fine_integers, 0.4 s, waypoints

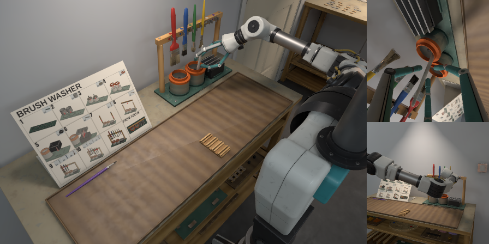R 666 -425 162, 66 36 -66, -60 78 -18, 37, tips 0 -25 200, 22 13 200, -22 13 200. Base. Camera -30 386 851, 49 -50 -72, -70 -71 2
66618,-42459,16187,-8233,21417,1368,3747,0,-2489,19997,2187,1273,19976,-2167,1289,20000,0,0,0

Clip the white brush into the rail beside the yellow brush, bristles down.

66784,-42738,16316,-10397,24312,145,3743,0,-2494,19993,2189,1284,19971,-2170,1296,19995,2,-18,0
